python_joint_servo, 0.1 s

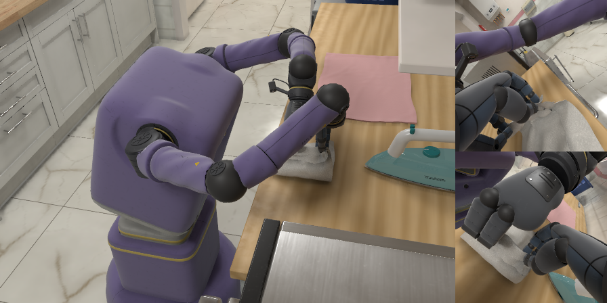R joints 125 34 -78 79 121 -91 -41, 581 -157 991, 1 -12 -99, -7 99 -12, 0, tips 18 36 103, 26 48 105, 7 48 105. L joints 128 2 -83 80 112 -54 -7, 502 -165 989, 3 -17 -98, -6 98 -18, 0, tips 17 -37 103, 26 -48 105, 7 -48 105. Torso joints 130. Camera 656 -1144 1730, -25 76 -61, 96 27 -6
right.servo_j([2.175, 0.597, -1.355, 1.376, 2.105, -1.595, -0.719])
right.gripper.move(0.000)
right.move_thumb(0.018, 0.036, 0.103)
right.move_index(0.026, 0.048, 0.105)
right.move_middle(0.007, 0.048, 0.105)
left.servo_j([2.227, 0.039, -1.442, 1.405, 1.954, -0.937, -0.114])
left.gripper.move(0.000)
left.move_thumb(0.017, -0.037, 0.103)
left.move_index(0.026, -0.048, 0.105)
left.move_middle(0.007, -0.048, 0.105)
torso.move(0.130)

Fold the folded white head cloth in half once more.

right.servo_j([2.192, 0.509, -1.393, 1.358, 2.090, -1.576, -0.695])
right.gripper.move(0.001)
right.move_thumb(0.019, 0.043, 0.100)
right.move_index(0.026, 0.042, 0.103)
right.move_middle(0.007, 0.046, 0.104)
left.servo_j([2.152, 0.155, -1.403, 1.519, 1.966, -0.908, -0.196])
left.move_thumb(0.021, -0.061, 0.090)
left.move_index(0.026, -0.030, 0.095)
left.move_middle(0.007, -0.039, 0.102)
torso.move(0.129)
